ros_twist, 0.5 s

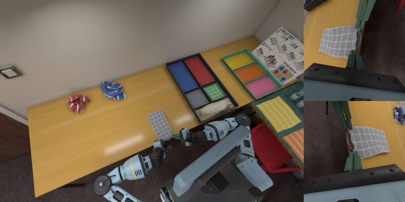R 452 -47 842, 50 52 -69, 81 0 59, 3. L 450 47 842, 50 -52 -69, -81 0 -59, 3. Base. Camera 264 260 1943, 41 -22 -89, -41 -91 4

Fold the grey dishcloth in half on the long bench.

right_twist: {linear: {x: 0.015, y: -0.002, z: 0.042}, angular: {x: -0.01, y: 0.22, z: 0.00}}
right_gripper: {position: 0.002}
left_twist: {linear: {x: 0.020, y: 0.000, z: 0.043}, angular: {x: 0.01, y: 0.22, z: 0.00}}
left_gripper: {position: 0.000}
cmd_vel: {linear: {x: 0.000, y: 0.000}, angular: {z: 0.000}}
